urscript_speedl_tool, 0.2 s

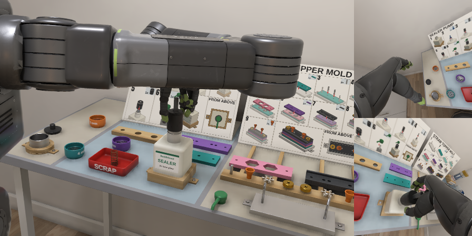R 12 332 881, 0 100 -1, 67 1 74, 58, tips 15 10 124, 24 83 125, 6 83 125, -10 41 64, -22 39 59. L -312 45 1028, 0 100 -1, -2 -1 -100, 96, tips 15 12 123, 21 -106 124, 4 -106 125, -13 -107 122, -28 -104 102. Camera 516, 2 36 93, 100 -5 0

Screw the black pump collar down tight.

speedl(in_tool([-0.005, 0.000, 0.003, -0.03, -0.02, -1.69]), a=5) # right
rq_move(99) # right
set_thumb([0.000, 0.000, 0.000]) # right
set_index([0.000, 0.000, 0.000]) # right
set_middle([0.000, 0.000, 0.000]) # right
set_ring([0.000, 0.000, 0.000]) # right
set_little([0.000, 0.000, 0.000]) # right
speedl(in_tool([0.001, 0.005, -0.002, 0.00, 0.00, 0.00]), a=5) # left
rq_move(0) # left
set_thumb([0.000, 0.000, 0.000]) # left
set_index([0.000, 0.000, 0.000]) # left
set_middle([0.000, 0.000, 0.000]) # left
set_ring([0.000, 0.000, 0.000]) # left
set_little([0.000, 0.000, 0.000]) # left
